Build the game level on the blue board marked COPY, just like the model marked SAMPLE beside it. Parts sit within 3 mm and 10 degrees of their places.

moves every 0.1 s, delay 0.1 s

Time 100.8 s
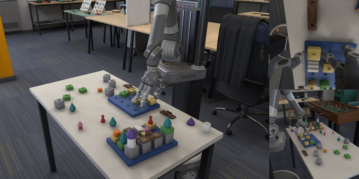C525 R524653562500600500421500439038t500468675i530599675m500529678r470594677e547510622

R500503500
R500503500
R501503501
R501503501
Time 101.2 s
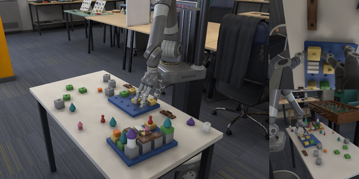C525 R524655562500600500421500439038t500468675i530599675m500529678r470594677e546510621

R500503500
R500500500
hold
hold
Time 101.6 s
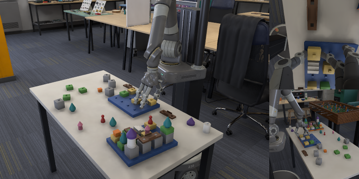C525 R524655562500600500421500439038t500468675i530599675m500530678r470594677e546510621

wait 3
Rt500506498m500490497
Rt500501500m500499500
Rt500499500m500501500
Rt500497500m500502500
Rt500496500m500503500
Rt500493500i500506497m500507500r500507497
Rt500494500i500515491m500507500r500517491
Rt500495500i500519487r500520488
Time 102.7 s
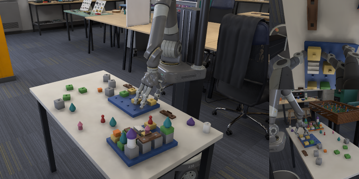C525 R524655562500600500421500439048t500463676i530600674m500534678r470596676e546510621

Ri500515489r500519487
Ri500510492r500514489
Ri500507494r500509493
Rr500505496
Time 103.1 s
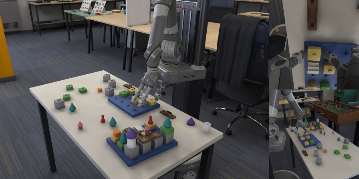C525 R524655562500600500421500439057t500459676i530620661m500539678r470619662e546510621

Rr500503498
hold
Ri500501499
R500497500
R500492500500501499500
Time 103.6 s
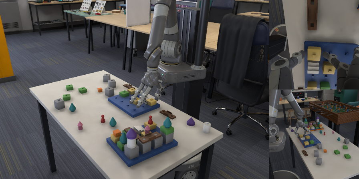C525 R524655562500600500421500439057t500459676i530624657m500539678r470625657e546510621

R500487500
R500483501
R499479501
R496475502500500500500
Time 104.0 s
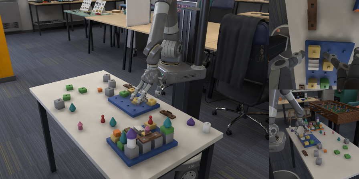C525 R524650562501600500420501439057t500459676i530625657m500539678r470625657e548509625

R488476504
R477480506500501500500
R466486507500502500500
R460494508500503500500
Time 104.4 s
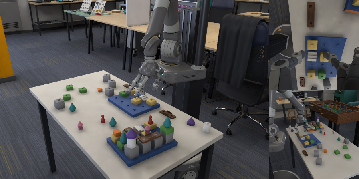C525 R518640564501600499420500440057t500459676i530625657m500539678r470625657e551507632

R456499509501504500500
R455501510501505500500
R454501510500505500500
R454500510500505500500
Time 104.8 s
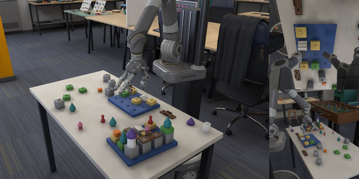C525 R500638567501600500417501445057t500459676i530625657m500539678r470625657e545508630

R454499509500505501500
R454499509500505501500
R455499509500505501500
R454499510500505501500
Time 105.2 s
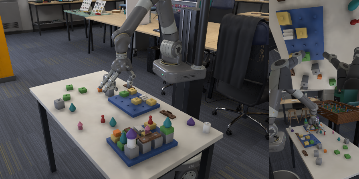C525 R479638572501600500413501451057t500459676i530625657m500539678r470625657e537511626

R455499510500505500500
R455500509500505500500
R454500509500505501500
R454500509500504501500
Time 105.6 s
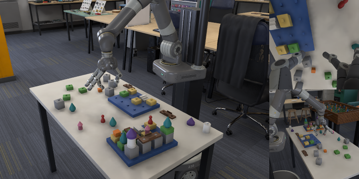C525 R459638576502600500409501458057t500459676i530625657m500539678r470625657e526515623

R454500510500504501500
R455500509500505501500
R455500508500505501500
R454501508499505501500
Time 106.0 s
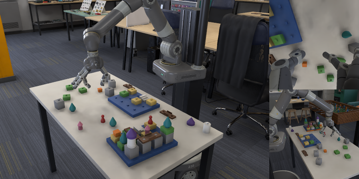C525 R439638580501600500406501465057t500459676i530625657m500539678r470625657e515522620

R453502509499505500500
R453500510500505500500
R454499509500505501500
R455500509500505501500
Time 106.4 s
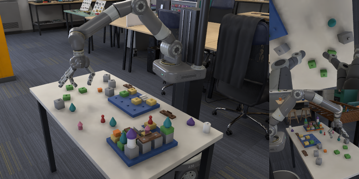C525 R418638584502600500404502472057t500459676i530625657m500539678r470625657e502532619

R458502509500504501500
R464505508500503501500
R471510506
R479517504499501501500
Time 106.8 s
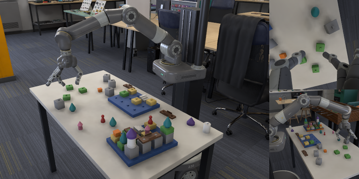C525 R400639587502600500402502478057t500459676i530625657m500539678r470625657e489545618

R487521503
R493520502
R498517501500500501500
R500513500
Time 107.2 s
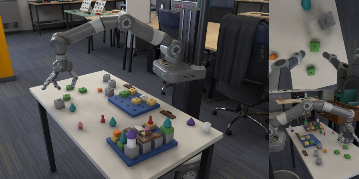C525 R393647589502600499402501479057t500459676i530625657m500539678r470625657e483553618

R501509500
hold
hold
hold
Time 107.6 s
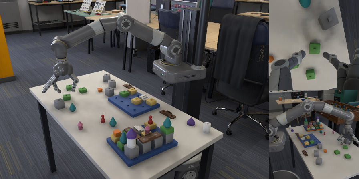C525 R393651589501600499402501479057t500459676i530625657m500539678r470625657e483554618

R500500500
hold
R500503500
R499506499
R499510498
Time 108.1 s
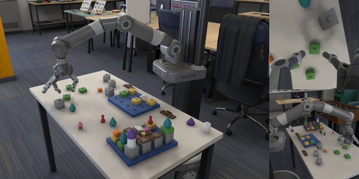C525 R393652589501600499402501479057t500459676i530625657m500539678r470625657e483554618

R499511497
R499512498
R499513499
R500512500
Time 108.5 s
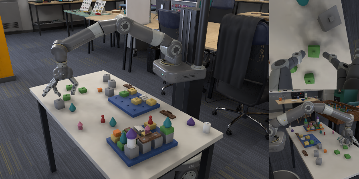C525 R393657588501600499402501479057t500459676i530625657m500539678r470625657e482557617

R500509500
R500505500
R500503500
hold
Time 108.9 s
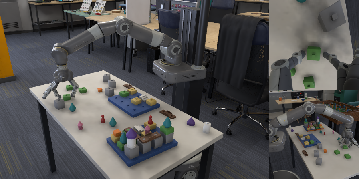C525 R392661588501600499402501479057t500459676i530625657m500539678r470625657e481559617

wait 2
Rt500505500m500495500
hold
Rm500495500
Rt500505500m500495500
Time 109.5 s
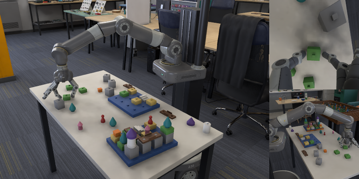C525 R392661588501600499402501479051t500461676i530625657m500536678r470625657e481559617

Rm500495500
Rt500505500m500495500
Rt500505500m500495500
Rt500501500m500497499
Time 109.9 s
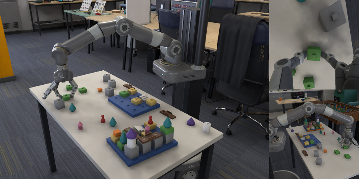C525 R392661588501600499402501479041t500466676i530625657m500531679r470625657e481559617

Rt500505499i500496504m500490497r500498502
Rt500509497i500493506m500483495r500494505
Rt500511497i500493506m500482495r500491508
Rt500512497i500492506m500482495r500492507
Ri500492506r500492506
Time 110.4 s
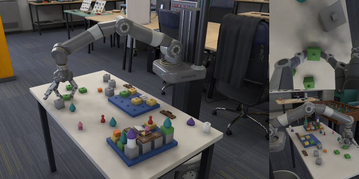C525 R392661588501600499402501479039t500467676i530619662m500529678r470619662e481559617

Ri500492506r500492505
Ri500492505
R500498500i500492505r500499500
R500493500i500493504
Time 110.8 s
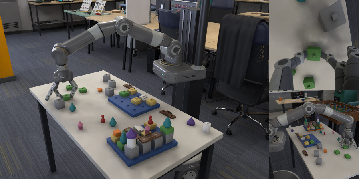C525 R392661588501600499402501479038t500467676i530609669m500529678r470605672e481559617

R500487500i500493504
R500482500
R500478500i500495502
R500475500501500500500
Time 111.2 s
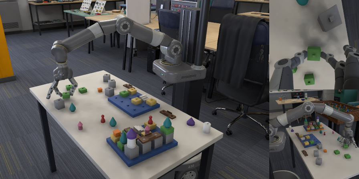C525 R392656588501600499402500479038t500467676i530601674m500529678r470602674e482557617

R503473500i500497501
R509470498i500497501
R520474498500498500500
R531483496500496500500
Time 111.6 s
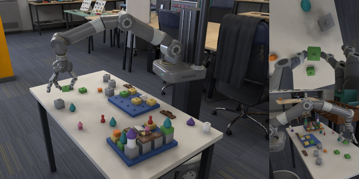C525 R394644587500600500402500479038t500467676i530597675m500529678r470602674e485551617

R540492495500495499500
R544497496500494499500
R544499496500493499500
R544500495501493499500
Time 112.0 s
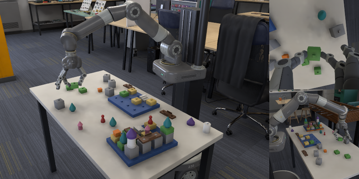C525 R410639586500600499404500472038t500467676i530595676m500529678r470602674e497536619

R544501495501494500500
R543500496500494500500
R543498496500493499500
R543499495500493499500
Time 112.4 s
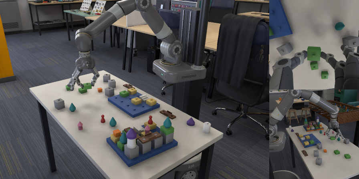C525 R430639584499600500407499462038t500467676i530595676m500529678r470602674e510525621

R544500495500493499500
R545500496501494499500
R545500495501494499500
R545499494500493499500
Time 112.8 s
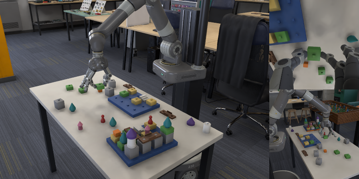C525 R449639582500600500412500453038t500467676i530595676m500529678r470602674e521517624

R545499495500493499500
R545499497500494499500
R544500496500494499500
R542501496500495499500
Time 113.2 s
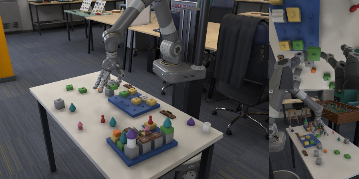C525 R469639580500600500417500444038t500467676i530595676m500529678r470602674e533511628

R539503495500496500500
R534506496
R526510497
R517516497
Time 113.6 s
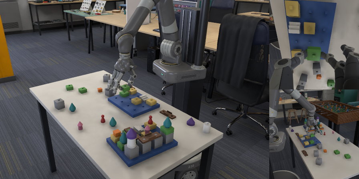C525 R487641578500600500421499439038t500467676i530595676m500529678r470602674e541508631

R510519498
R506518499500500499500
R503515500
R501511500
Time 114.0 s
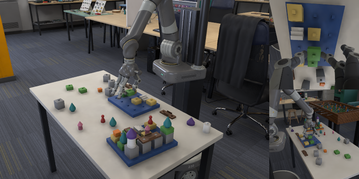C525 R492648577501600500421500439038t500467676i530595676m500529678r470602674e540509628

R500507500
R500503500
hold
hold
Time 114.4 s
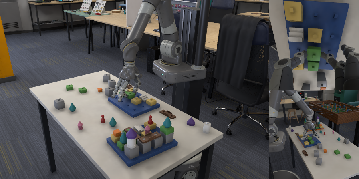C525 R492652577501600500421501439038t500467676i530595676m500529678r470602674e538510626

R500501500
R500503500
R500504500
R500503501
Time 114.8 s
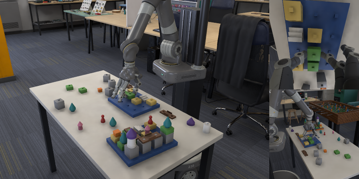C525 R492653577501600500421501439038t500467676i530595676m500529678r470602674e537510626

R500502501
R500501500
hold
hold
hold
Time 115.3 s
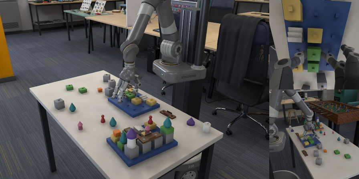C525 R493654577501600500421500439038t500467676i530595676m500529678r470602674e537511625

R500500500
R500501500
R500503500
R500503500
R500503500
R500502500
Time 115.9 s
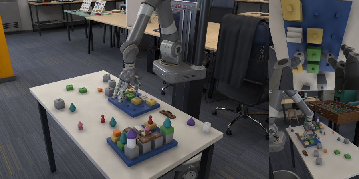C525 R492655577501600500421501439038t500467676i530595676m500529678r470602674e536511625

R500503500
R500503500
R500502500
R500500500
hold
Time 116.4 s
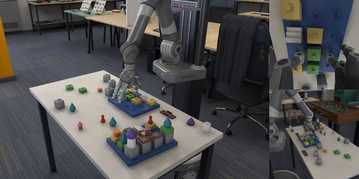C525 R492655577501600500421501439038t500467676i530595676m500529678r470602674e535511624

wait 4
Rt500507498m500490497r500503498
Rt500501500m500499500r500501500
Rt500499500m500501500
Rt500497500m500502500r500501499
Rt500496500m500503500
Rt500493500i500507497m500508500r500505497
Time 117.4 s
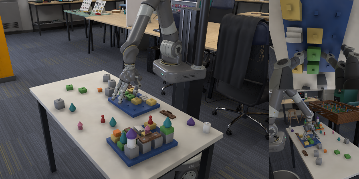C525 R492655577501600500421500439042t500465676i530595676m500531678r470602674e536511624

Rt500493500i500516491m500508500r500514491
Rt500496500i500517490r500514491
Ri500516489r500510493
Ri500512491r500506495
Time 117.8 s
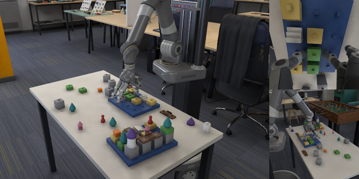C525 R492656577501600500421500439056t500459676i530608669m500539678r470613667e535511624

Ri500509493r500505496
Ri500506496r500507494
Ri500504497r500506494
Ri500503498r500504496
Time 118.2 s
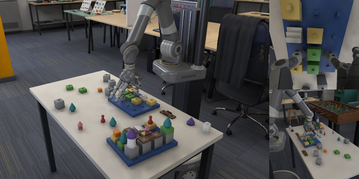C525 R492656577501600500421500439057t500459676i530622659m500540678r470621661e535511624

Rr500504496
R500498500r500503497
R500493500
R500488500
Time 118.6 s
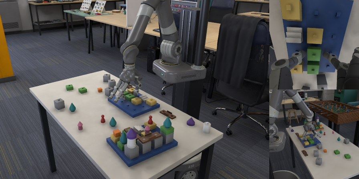C525 R492655577501600500421500439057t500459676i530625657m500540678r470620661e536511625

R500484500r500503497
R498481500r500503497
R496477501r500506495
R491477504r500507494
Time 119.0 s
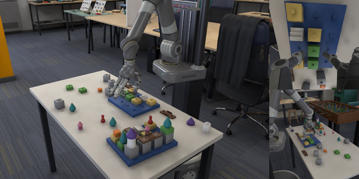C525 R492648577501600499421500439057t500459676i530625657m500540678r470618663e539509628

R481481509r500507493
R471487513r500503497
R465495517r500502498
R462500520
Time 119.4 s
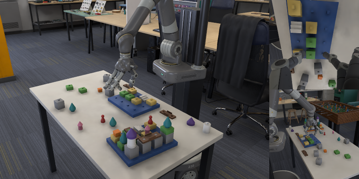C525 R484640580501600499421500439057t500459676i530625657m500540678r470622659e541508632

R460501520500501500500r500504496
R461501520
R460502519501501501500
R460502518501501501500r500504496
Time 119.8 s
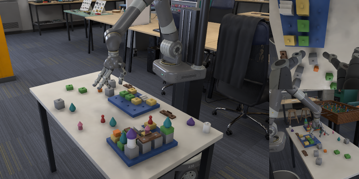C525 R467640589501600499420501440057t500459676i530625657m500540678r470622659e533511631

R461502518
R461502519500501500500
R460502519
R459502519500501501500
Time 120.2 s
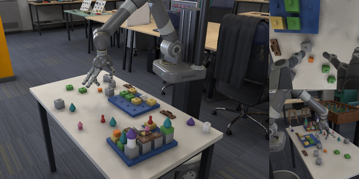C525 R449641597501600500419501441057t500459676i530625657m500540678r470622660e522515630

R460501519
R463500519
R466501517500501501500
R468501515
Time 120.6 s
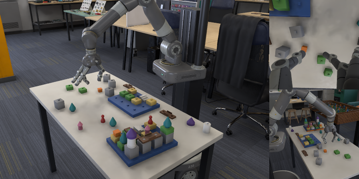C525 R432641606501600500419501441057t500459676i530625657m500540678r470622660e512521630

R472501513
R475502512
R479502510
R482501509
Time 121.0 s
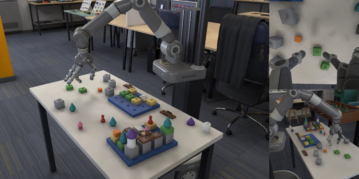C525 R419642612501600500419501442057t500459676i530625657m500540678r470622660e503526631

R486500506
R491499504
hold
hold
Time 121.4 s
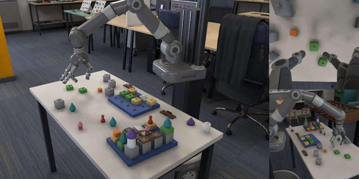C525 R413642614501600500419501442057t500459676i530625657m500540678r470622660e499529632

R500500500
hold
Rt500497501m500502501
Rt500486504m500513503
Rt500468505m500531504
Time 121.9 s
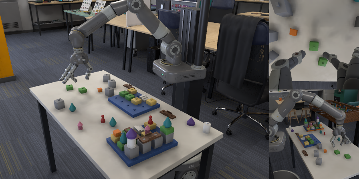C525 R412642615500600500418501442058t500458676i530625657m500540678r470622660e499529632

Rt500458501m500537501
Rt500463496m500536496
Rt500477495
Rt500488496
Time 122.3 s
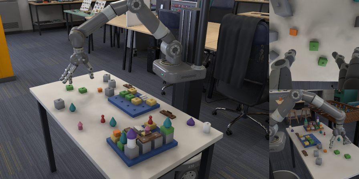C525 R412642615500600500418500442136t500419680i530625657m500579681r470622660e499529632

Rt500494498
hold
Rt500506500m500493500r500503497
R500501500t500512500m500488500
